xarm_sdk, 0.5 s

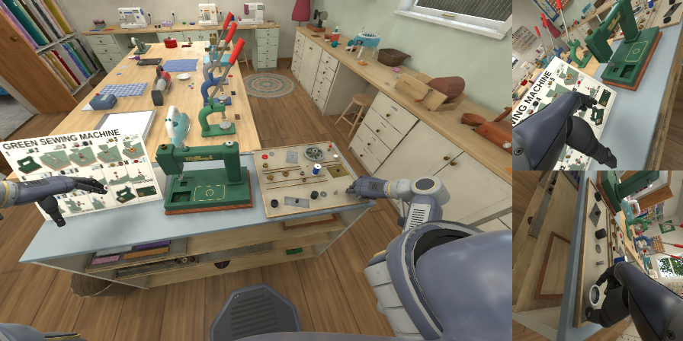R 396 -494 25, 35 -24 -91, 56 83 0, 29, tips 15 17 124, 16 77 125, 6 44 74, -10 41 66, -21 39 59. L 448 435 175, 0 0 -100, -79 62 0, 96, tips 15 12 123, 21 -106 124, 4 -106 125, -13 -107 122, -28 -104 102. Base. Head -11 50. Camera 108 -15 624, 63 -13 -76, -20 -98 0
right.set_servo_cartesian([395.8, -494.2, 25.4, -179.9, 25.1, 146.2])
right.set_gripper_position(256)
right.move_thumb(15.2, 16.6, 124.1)
right.move_index(15.6, 77.2, 125.0)
right.move_middle(6.2, 43.8, 74.3)
right.move_ring(-10.1, 40.5, 66.1)
right.move_little(-21.4, 38.8, 59.3)
left.set_servo_cartesian([448.0, 434.7, 174.6, -179.9, 0.1, -128.0])
left.set_gripper_position(850)
left.move_thumb(15.0, 12.0, 123.1)
left.move_index(21.1, -105.7, 124.2)
left.move_middle(4.0, -106.2, 125.3)
left.move_ring(-12.5, -106.9, 121.5)
left.move_little(-28.1, -104.4, 102.2)
base.move(0.0, 0.0, 0.0)
head.move(-11.4, 49.8)

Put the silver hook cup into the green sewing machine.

right.set_servo_cartesian([395.7, -494.2, 25.6, -179.9, 25.1, 146.2])
right.set_gripper_position(56)
right.move_thumb(16.3, 33.1, 121.8)
right.move_index(16.5, 61.7, 122.6)
right.move_middle(6.2, 43.7, 71.8)
right.move_ring(-10.1, 40.5, 63.1)
right.move_little(-20.4, 38.8, 56.3)
left.set_servo_cartesian([447.9, 434.8, 174.6, -179.9, 0.1, -128.0])
base.move(0.1, 0.1, 0.0)
